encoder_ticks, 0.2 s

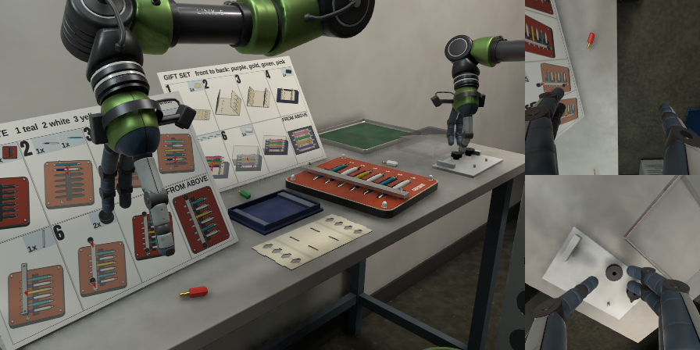R joints -3 -31 114 27 -107 51, 215 -171 53, 5 -5 -100, 71 -71 7, 39, tips 0 -29 146, 12 28 147, -12 28 147. L joints 80 38 56 -40 -95 -90, 120 827 187, 0 0 -100, -99 13 0, 126, tips 0 75 145, 12 -74 147, -12 -74 147. Torso joints 816. Base. Camera -395 1100 449, 69 -64 -34, -68 -73 -1
2014,1694,3351,2360,827,2624,39,0,-29,146,12,28,147,-12,28,147,2954,2482,2681,1591,970,1021,126,0,75,145,12,-74,147,-12,-74,147,816,0,0,2048

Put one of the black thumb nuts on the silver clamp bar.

2021,1705,3319,2354,842,2608,35,0,-28,146,12,27,147,-12,27,147,2954,2482,2681,1591,970,1021,126,0,75,145,12,-74,147,-12,-74,147,816,0,0,2048
